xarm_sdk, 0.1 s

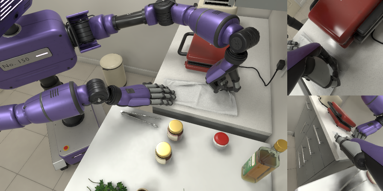R 609 478 865, 6 15 -99, -1 99 15, 52, tips 97 182 131, 47 251 169, 7 268 178, -31 254 170, -70 215 149. L 757 921 926, 42 26 -87, 73 46 50, 0, tips 27 -69 196, 32 -92 197, 12 -79 110, -18 -75 98, -39 -73 89. Camera 1203 285 1754, -59 21 -78, 42 91 -7
right.set_servo_cartesian([609.4, 477.8, 865.2, 171.4, 3.5, -179.7])
right.set_gripper_position(262)
right.move_thumb(96.7, 181.7, 130.5)
right.move_index(46.8, 250.8, 168.9)
right.move_middle(7.5, 268.5, 178.1)
right.move_ring(-31.0, 253.6, 170.5)
right.move_little(-70.3, 214.9, 148.6)
left.set_servo_cartesian([757.1, 921.3, 926.2, 150.0, 0.1, 122.1])
left.set_gripper_position(0)
left.move_thumb(26.8, -69.0, 195.9)
left.move_index(32.0, -92.2, 197.5)
left.move_middle(11.6, -78.7, 109.9)
left.move_ring(-17.6, -75.3, 97.7)
left.move_little(-38.8, -73.2, 88.8)

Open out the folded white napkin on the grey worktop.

right.set_servo_cartesian([613.2, 474.3, 865.5, 171.4, 3.6, -179.7])
right.move_thumb(97.2, 181.9, 130.3)
right.move_index(46.6, 251.1, 168.9)
right.move_middle(7.4, 268.4, 178.1)
right.move_ring(-31.2, 253.7, 170.3)
left.set_servo_cartesian([757.0, 921.3, 926.3, 150.1, 0.1, 122.1])
left.move_thumb(30.4, -80.8, 190.5)
left.move_index(33.9, -81.7, 192.4)
left.move_middle(11.6, -78.2, 110.4)
left.move_ring(-18.2, -76.2, 97.8)
left.move_little(-37.7, -73.7, 89.0)
